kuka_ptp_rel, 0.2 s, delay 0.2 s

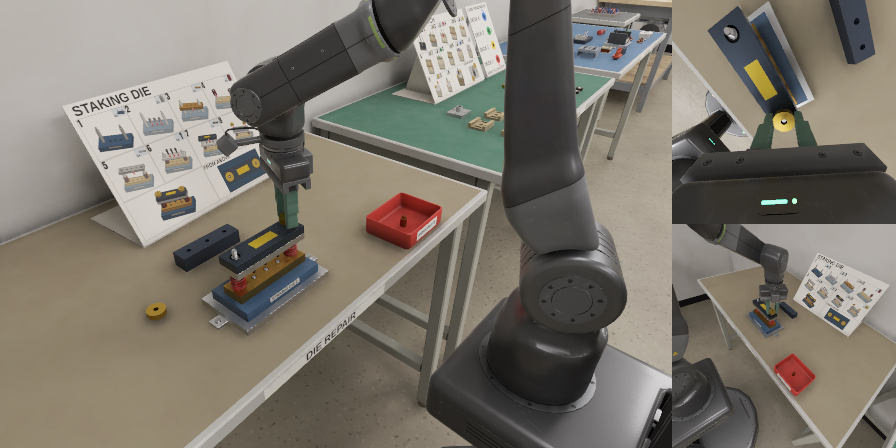R joints -24 26 94 0 60 -46, 483 115 127, 0 0 -100, 94 -35 0, 29. Torso joints 439. Base. Camera -36 546 544, 57 -61 -54, -73 -68 0

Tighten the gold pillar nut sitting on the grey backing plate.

PTP_REL {A1 0.00, A2 0.03, A3 -0.02, A4 -0.05, A5 0.01, A6 22.51}
GRIP(0.0)
